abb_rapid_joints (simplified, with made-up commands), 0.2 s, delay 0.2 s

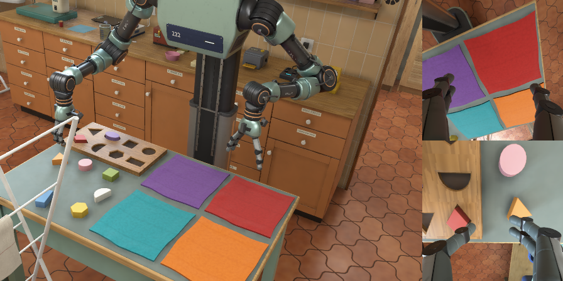R joints -8 33 99 32 -88 1, 378 -401 902, 1 0 -100, 100 6 1, 57, tips 0 -38 145, 12 36 146, -12 36 146. L joints -38 39 142 27 -91 -85, 249 295 999, 11 0 -99, 42 91 5, 126, tips 0 75 145, 12 -74 147, -12 -74 147. Torso joints 890. Base. Camera 1459 678 1811, -79 -34 -52, -44 89 9
T_ROB_R: MoveAbsJ [-8.4,32.5,98.8,32.0,-88.4,1.2], v10, fine, tool0;
T_ROB_R: g_MoveTo 57.4;
T_ROB_R: Set_thumb [0.0,-38.1,145.1];
T_ROB_R: Set_index [11.5,36.4,146.4];
T_ROB_R: Set_middle [-11.5,36.4,146.4];
T_ROB_L: MoveAbsJ [-37.6,38.9,142.0,26.8,-91.0,-85.5], v10, fine, tool0;
T_ROB_L: g_MoveTo 126.1;
T_ROB_L: Set_thumb [0.0,75.1,145.4];
T_ROB_L: Set_index [11.5,-74.1,146.5];
T_ROB_L: Set_middle [-11.5,-74.1,146.5];
Set_torso [889.8];
Set_base [0.0,0.0,0.0];

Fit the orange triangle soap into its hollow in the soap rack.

T_ROB_R: MoveAbsJ [-1.4,27.5,92.3,27.4,-90.3,13.0], v150, fine, tool0;
T_ROB_R: g_MoveTo 57.9;
T_ROB_R: Set_thumb [0.0,-38.3,145.1];
T_ROB_R: Set_index [11.5,36.6,146.4];
T_ROB_R: Set_middle [-11.5,36.2,146.5];
